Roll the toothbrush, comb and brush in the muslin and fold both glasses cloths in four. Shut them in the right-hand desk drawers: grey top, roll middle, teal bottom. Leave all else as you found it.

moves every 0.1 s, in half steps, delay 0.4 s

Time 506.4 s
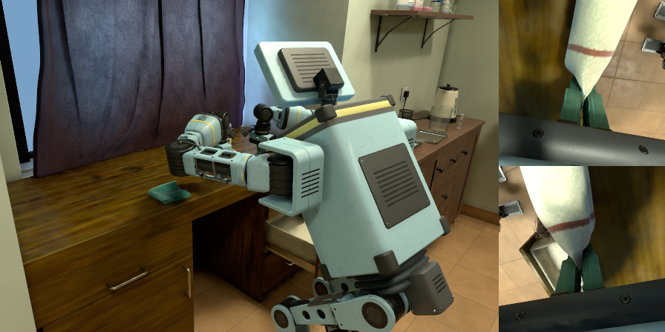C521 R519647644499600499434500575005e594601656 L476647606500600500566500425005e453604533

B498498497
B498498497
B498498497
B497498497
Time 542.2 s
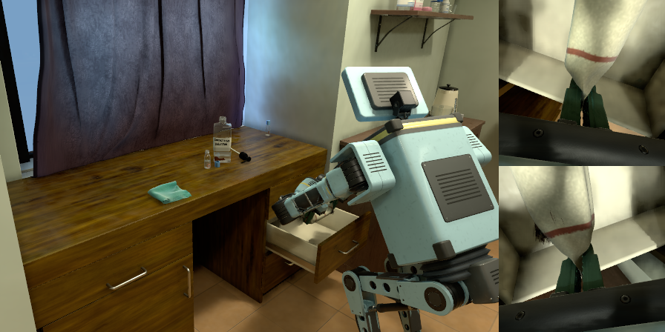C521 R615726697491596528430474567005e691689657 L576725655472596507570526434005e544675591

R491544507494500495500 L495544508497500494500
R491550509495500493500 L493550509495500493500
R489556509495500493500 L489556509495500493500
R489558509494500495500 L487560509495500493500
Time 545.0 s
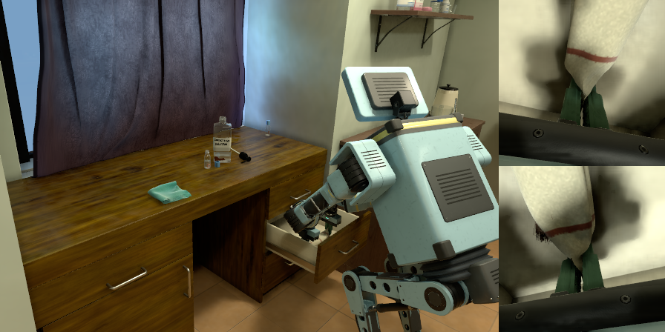C521 R616765698506599512427496568005e674684654 L576765655487599493573505431005e557685592

hold
hold
hold
hold
hold
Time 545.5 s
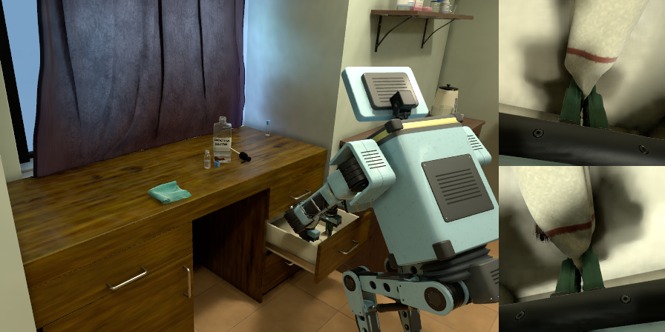C521 R616765697506599512427496568005e674684654 L577765655488599492573504431005e557685592

hold
hold
hold
hold
hold
R500500500500500500531 L500500500500500500531
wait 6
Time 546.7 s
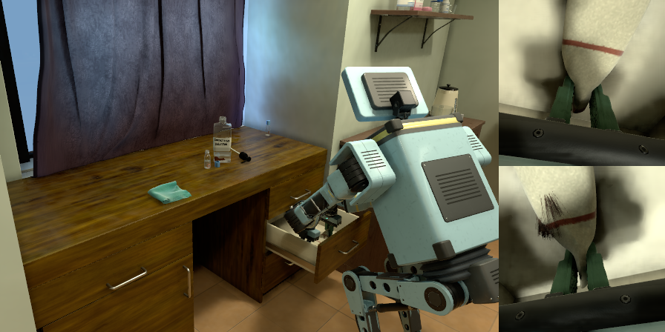C521 R616765697506599512427496568033e674684654 L577765655488599492573504431036e557685592

hold
hold
hold
hold
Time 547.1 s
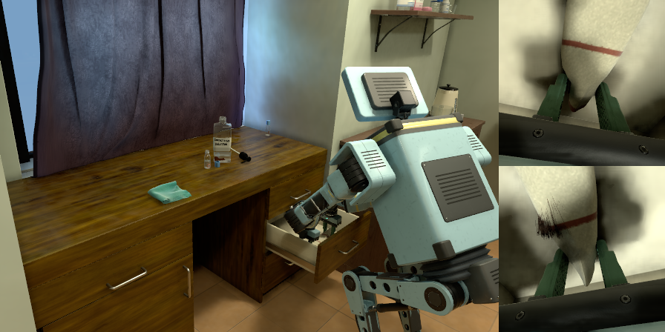C521 R616765697506599512427496568036e674684654 L577765655488599492573504431036e557685592

L500498500
R500490500 L500490500
R500480500 L498480500
R500474500502500500500 L500474500502500502500
R502472500504500502500 L500470500
R502464502 L500464500502500502500
R502456500504500504500 L500456500504500504500
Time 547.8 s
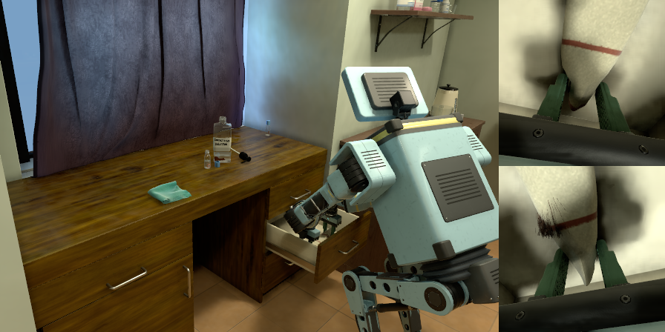C521 R616763697506599512427496568036e675685654 L576763655488599493572504431036e556684591

R500448500504500504500 L500448500505500507500
R502444498505500507500 L502440502505500507500e478484498
R502438498507500509500 L502436500507500507500e476482500
R502440498507500509500 L502440498507500509500
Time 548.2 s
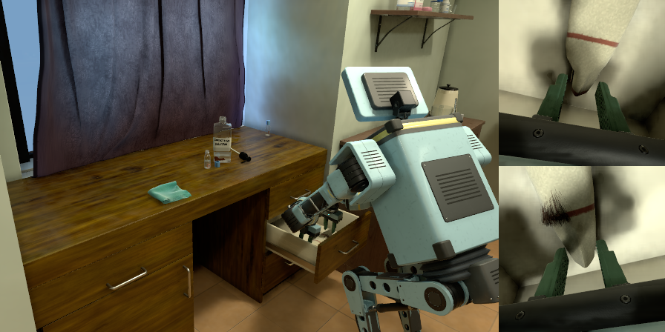C521 R616757698504599514427494568036e681687654 L577757655486599494572506431036e553683590

R500460500506500505500 L502462498
L500486500502500502500
hold
hold
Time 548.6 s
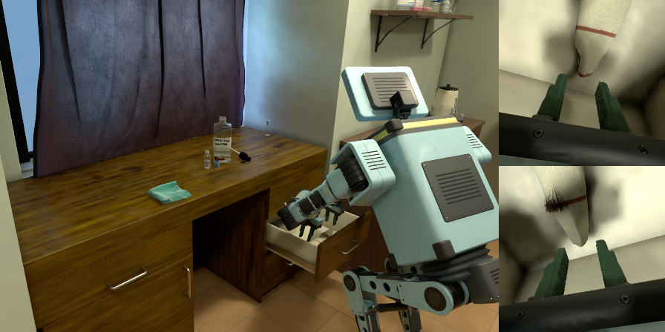C521 R616744697499598519428486568036e687689655 L577744655481598500572514432036e549680589

hold
hold
R499474490503500508500 L503476494502488496500
R500450480509500517500 L505452488505478492500
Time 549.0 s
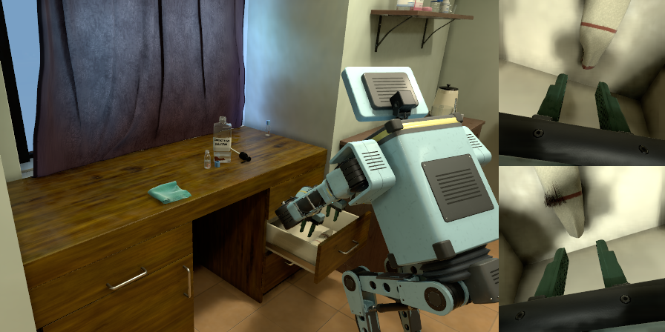C521 R616741697498598520428484568036e688689655 L577741655479598501572516432036e548679589

R500440476510498519500 L505442484505474490500
R498442474508498519500 L503444484505472488500
R496440476508498519500 L505442486505472488500
R498444474508498519500 L505444484505474490500
R506458460509498517500 L505456484503472490500
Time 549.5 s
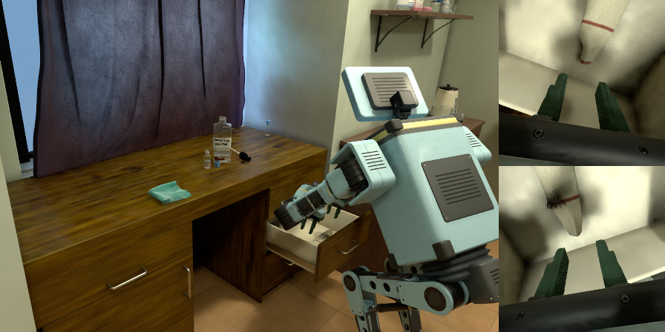C521 R616731693487596526430473566036e694691654 L578731653484599501582514444036e546679587

R513478445509498515500 L505470484503470490500e487492491
R516486437509498515500 L508474483501468490500e478484494
R518486437509498515500 L508474483501470490500e476480494
R516486435507498515500 L507472485501470490500e478482494
